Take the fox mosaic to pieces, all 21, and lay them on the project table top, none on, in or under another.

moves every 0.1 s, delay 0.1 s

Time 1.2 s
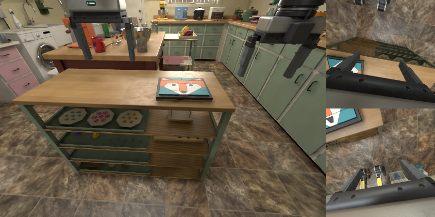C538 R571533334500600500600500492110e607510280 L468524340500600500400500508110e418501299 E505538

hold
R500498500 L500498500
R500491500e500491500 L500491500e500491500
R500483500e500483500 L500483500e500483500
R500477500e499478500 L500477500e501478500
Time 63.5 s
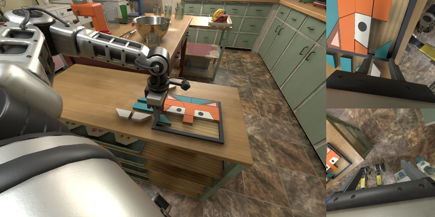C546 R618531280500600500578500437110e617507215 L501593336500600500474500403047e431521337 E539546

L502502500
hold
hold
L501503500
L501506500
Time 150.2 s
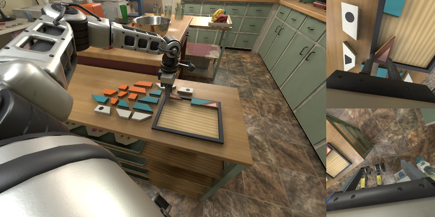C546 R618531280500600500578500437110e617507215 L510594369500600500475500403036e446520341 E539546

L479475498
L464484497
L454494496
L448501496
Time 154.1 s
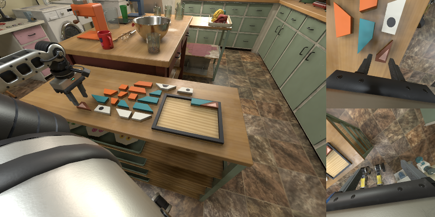C546 R618531280500600500578500437110e617507215 L415595360500600500475500403047e392542292 E539546

L552496502e507494522
L554499501e509489526
L553500501e510489526
L553500500
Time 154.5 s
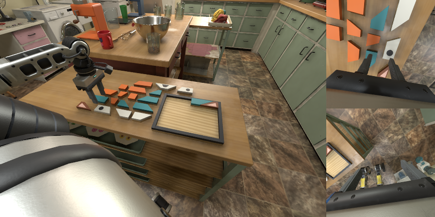C546 R618531280500600500578500437110e617507215 L438594361500600500475500403047e395538303 E539546

L553501499
L553500499
L553499500
L554500501
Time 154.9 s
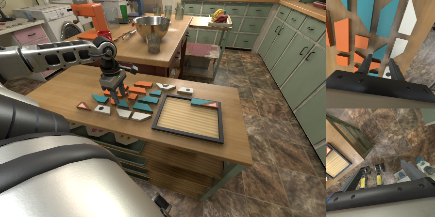C546 R618531280500600500578500437110e617507215 L458594361500600500475500403047e401532313 E539546

L554501501
L554500501
L554499500
L554499499
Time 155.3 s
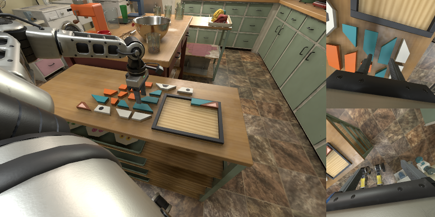C546 R618531280500600500578500437110e617507215 L482594361500600500476500403047e416523328 E539546

L553499499
L552500500
L553500500
L554500500
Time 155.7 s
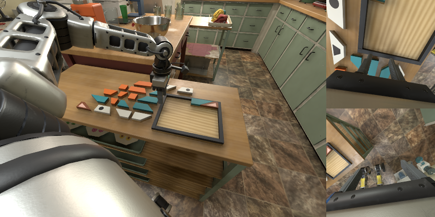C546 R618531280500600500578500437110e617507215 L505594361500600500476500403047e436519339 E539546

L555500501
L555501502e554498505
L554501502
L546500502
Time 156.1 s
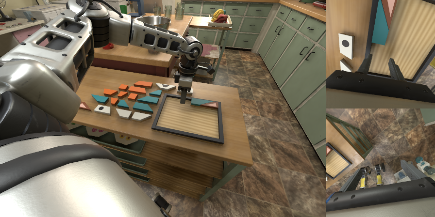C546 R618531280500600500578500437110e617507215 L532594361500600500476500403047e465518343 E539546

L534500501
L520501500
L509502500
hold
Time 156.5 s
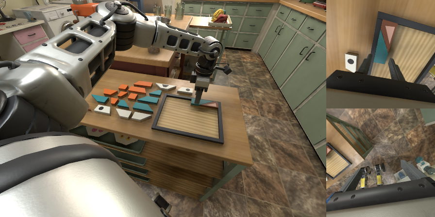C546 R618531280500600500578500437110e617507215 L542595361500600500476500403047e475520342 E539546

L501500501500501500500
hold
hold
L500503499
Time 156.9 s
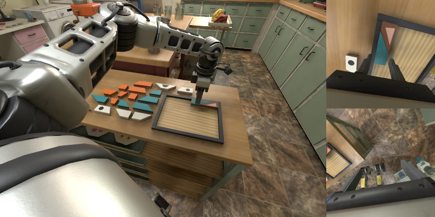C546 R618531280500600500578500437110e617507215 L542595361500600500475500403047e476520342 E539546

L500507498
L500511499
L500512500
L499508500
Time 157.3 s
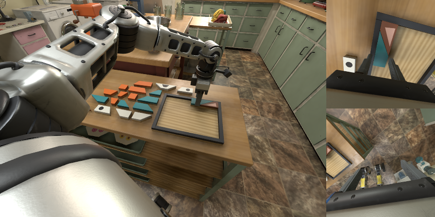C546 R618531280500600500578500437110e617507215 L542599361500600500475500403047e476522342 E539546

L500503499
hold
L500500500
L500500500500500500480
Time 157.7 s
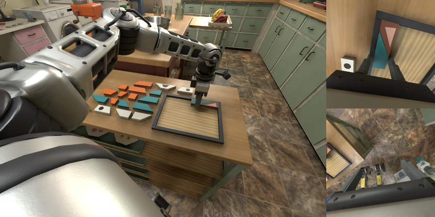C546 R618531280500600500578500437110e617507215 L542599361500600500475500403047e476522342 E539546

hold
hold
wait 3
L500498500
L499494501
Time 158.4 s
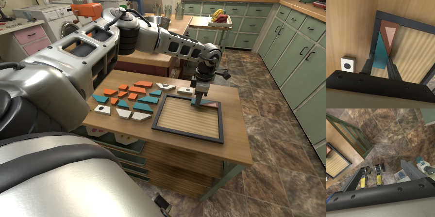C546 R618531280500600500578500437110e617507215 L542599360500600500475500403036e476522342 E539546

L498488501
L498479501
L496472502
L487472505
